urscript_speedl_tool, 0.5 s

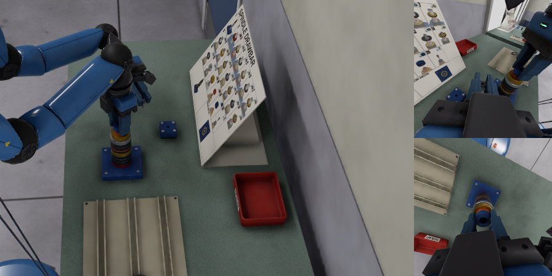R -156 1156 1163, -1 100 0, -65 0 76, 35. L -101 1156 1271, 54 34 -77, -82 0 -57, 14. Base. Camera 2175, 5 71 70, 100 -6 0

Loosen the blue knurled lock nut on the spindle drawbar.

speedl(in_tool([0.001, 0.001, 0.001, 0.00, 0.00, 0.12]), a=5) # right
rq_move(128) # right
speedl(in_tool([0.000, 0.000, 0.000, 0.00, 0.00, 0.00]), a=5) # left
rq_move(254) # left
set_base([0.000, 0.000, 0.000])
